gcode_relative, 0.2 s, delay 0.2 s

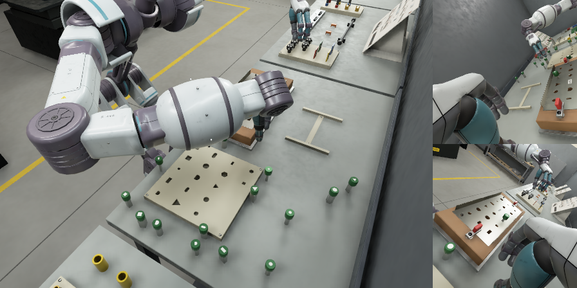R 664 -94 978, 0 2 -100, -32 95 2, 35, tips 22 30 153, 34 86 155, 9 86 154. L 523 484 1029, 29 -29 -91, -64 65 -41, 50, tips 21 -23 154, 30 -93 154, 6 -93 154. Base. Camera 925 -700 1567, -41 57 -71, 82 58 0

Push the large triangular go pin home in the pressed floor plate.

T1 G91 G1 X24.2 Y-45.2 Z-4.3 A-0.1 B-0.3 C5.4 S35.0
T2 G91 G1 X0.0 Y0.0 Z0.0 A0.0 B0.0 C0.0 S49.4
